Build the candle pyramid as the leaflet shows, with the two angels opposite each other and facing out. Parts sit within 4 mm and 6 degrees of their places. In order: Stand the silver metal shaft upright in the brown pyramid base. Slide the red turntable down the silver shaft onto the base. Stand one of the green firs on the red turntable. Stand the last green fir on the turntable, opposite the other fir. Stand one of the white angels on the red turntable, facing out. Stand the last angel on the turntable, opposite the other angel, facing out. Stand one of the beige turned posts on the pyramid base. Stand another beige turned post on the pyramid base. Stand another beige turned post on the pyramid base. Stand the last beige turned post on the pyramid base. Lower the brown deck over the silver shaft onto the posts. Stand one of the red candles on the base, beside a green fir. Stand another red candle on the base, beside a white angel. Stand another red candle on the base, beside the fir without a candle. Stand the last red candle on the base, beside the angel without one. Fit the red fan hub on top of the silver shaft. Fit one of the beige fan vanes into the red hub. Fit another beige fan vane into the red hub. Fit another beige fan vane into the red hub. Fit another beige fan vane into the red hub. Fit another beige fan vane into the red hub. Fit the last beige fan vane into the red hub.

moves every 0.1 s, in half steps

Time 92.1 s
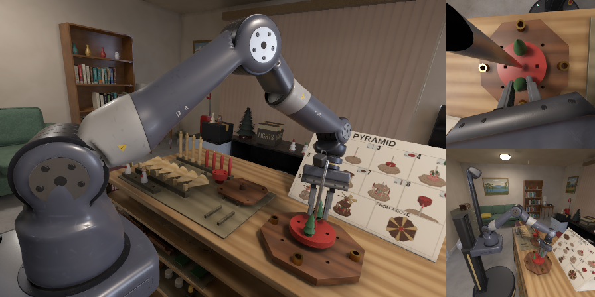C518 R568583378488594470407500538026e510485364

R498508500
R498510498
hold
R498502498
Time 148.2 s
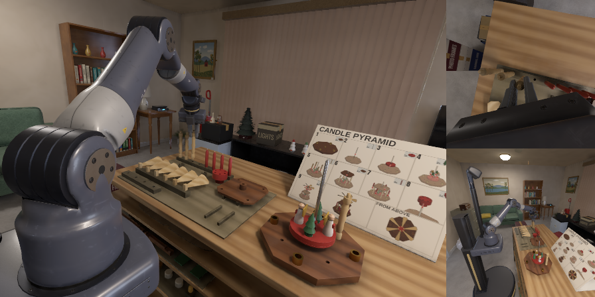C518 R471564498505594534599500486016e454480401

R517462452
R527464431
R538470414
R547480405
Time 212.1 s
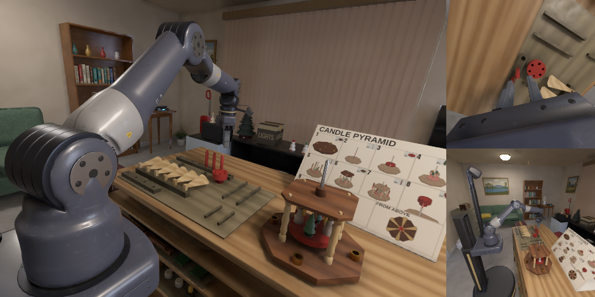C518 R506566471500600500511500401029e473482397

R482518518
R491518507
R498516502
R500512498
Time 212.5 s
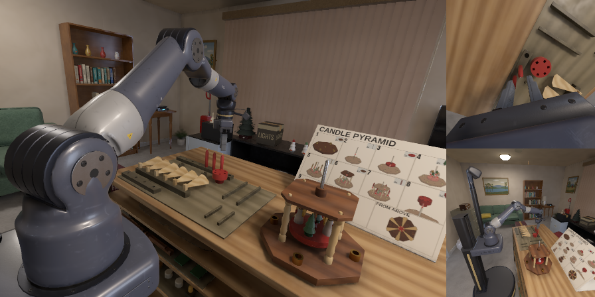C518 R504570473500600500512500401029e472485399

hold
hold
hold
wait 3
R500516498
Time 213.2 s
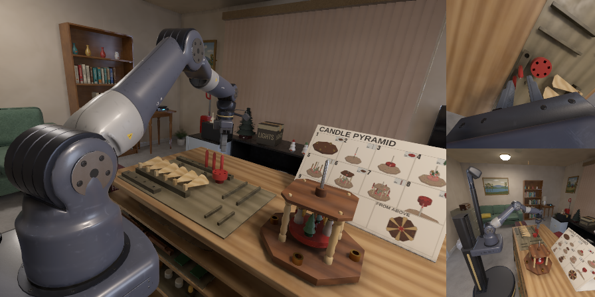C518 R504571473500600500512500401029e472485400

R500534498
R500544498
R499542496
R499534496
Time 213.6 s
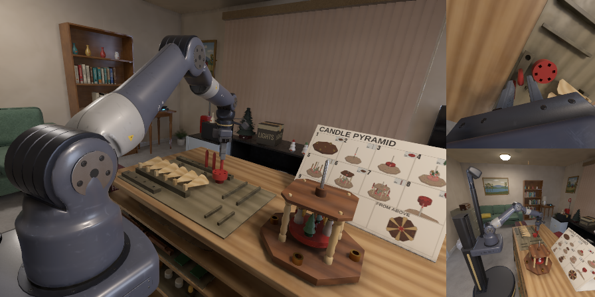C518 R504580473500600500512500401029e473489401

R500526498
R500518498
R500512498
R500506498
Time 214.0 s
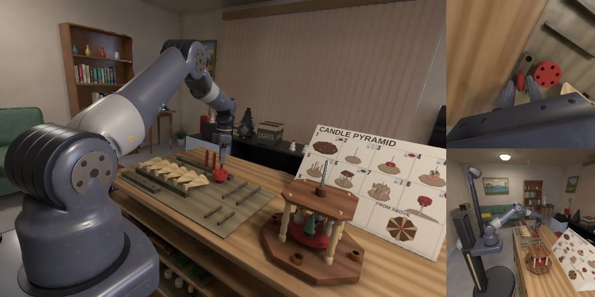C518 R504585473500600500512500401029e474491403

hold
hold
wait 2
R501498496500500500481
hold
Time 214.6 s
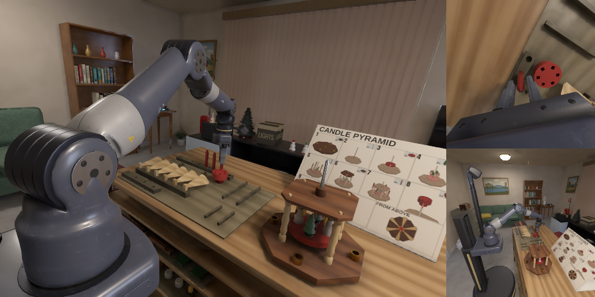C518 R504585473500600500512500401022e474491403

hold
hold
R500496498
R498488500500500500496
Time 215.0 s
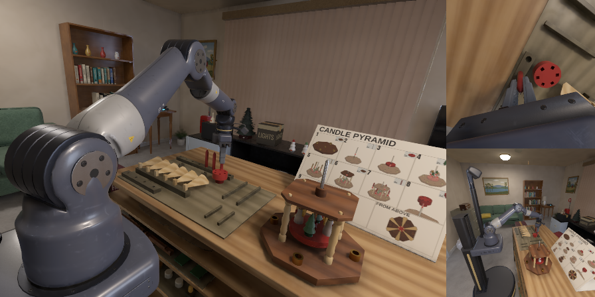C518 R504584473500600500512500401013e474491403

R498480500
R502474500
R508468501
R520460505
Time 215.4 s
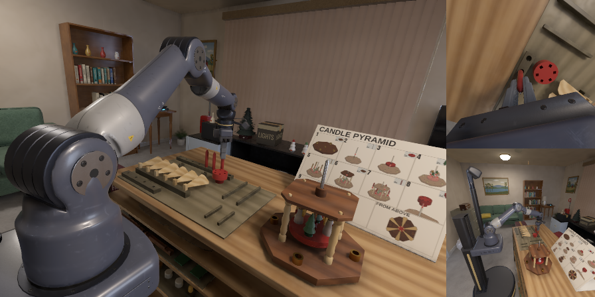C518 R505578474500600500512500401013e474489402

R535454507500496500500
R554446503500492500500
R570438493500486500500
R574444474500476500500
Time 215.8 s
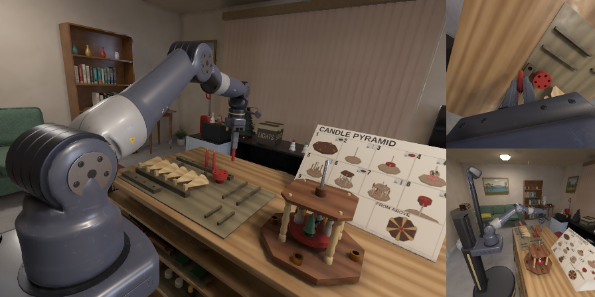C518 R518566474500600500520500402013e478492401

R575456455500470500500
R566470440500466500500
R560482431500464500500
R556492427500464500500
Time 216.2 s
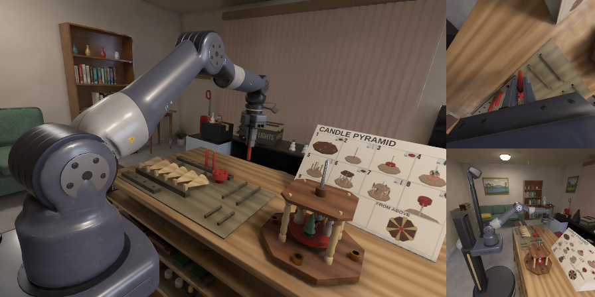C518 R532561461499600500545500411013e485487394

R556494429500466500500
R558492429500466498500
R560490431500464498500
R561488435500464500500
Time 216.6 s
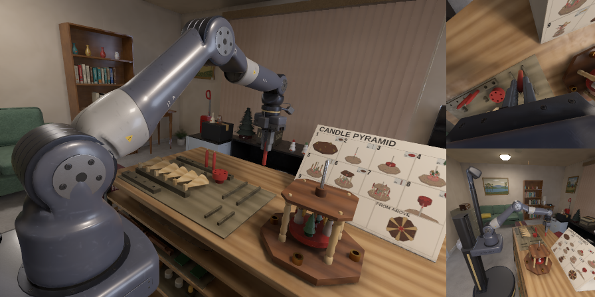C518 R545560446500600500567500426013e490482385

R565488436500466500500
R569486439500464500500
R568486440500464500500
R568486442498466500500
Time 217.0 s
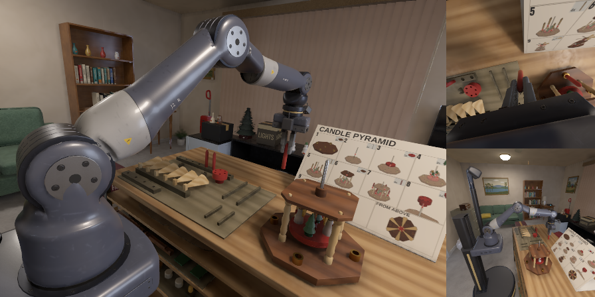C518 R560557433500600500585501447013e497482379

R568484442498464498500
R570484445500464498500
R570484445500464500500
R568484440500464500500
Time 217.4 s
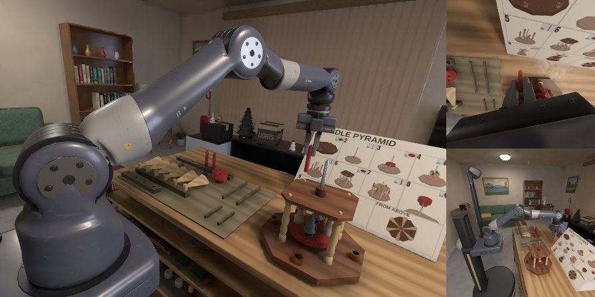C518 R576554421500600500596500472013e505488374

R565486438500464500500
R561488435500466500500
R556490431500466500500
R548494424500464498500
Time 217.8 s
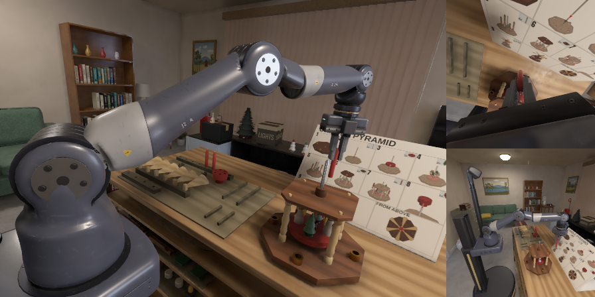C518 R589551407500600500600500498013e513495368

R541496419500464498500
R531500415500464500500
R520504414500464500500
R508508410498464500500
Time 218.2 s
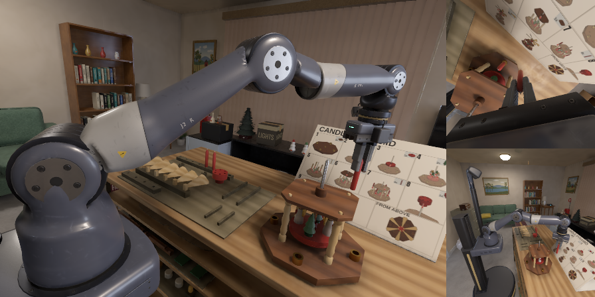C518 R595552388500600500597500526013e516493359

R498510411498464498500
R490516412500466498500
R482520411500466500500
R476528410500468500500
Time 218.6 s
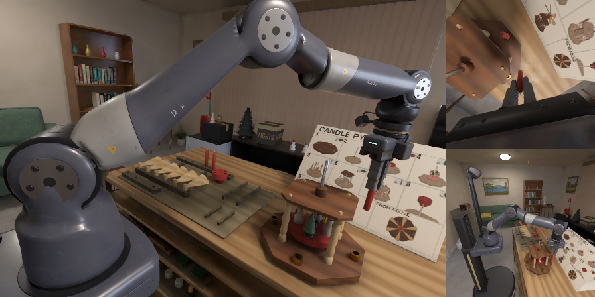C518 R593557368500600500587500550013e513483349

R471536413500470500500
R467544431500480500500
R464552453498488500500
R468546480498494500500
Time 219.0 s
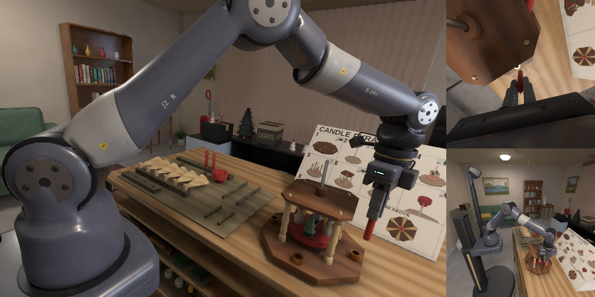C518 R586568355500600500579500561013e509476342

R476536497
R485528504
R492522503
R496514501
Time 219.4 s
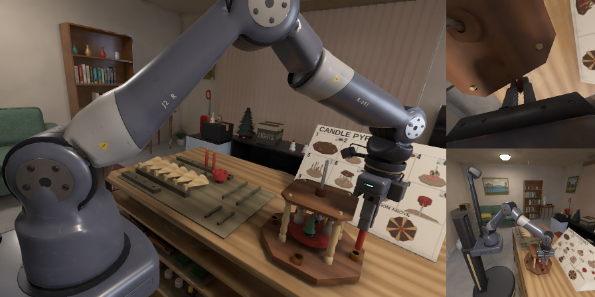C518 R584574356500600500579500562013e509476342

R496510499
R498506500
hold
hold
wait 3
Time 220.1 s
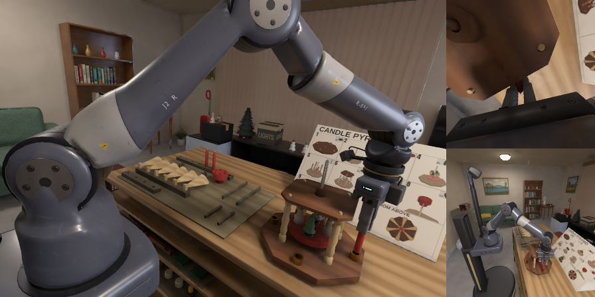C518 R584575356500600500579500562013e510477342

R498502500
R498506500
R498508500
R498508500
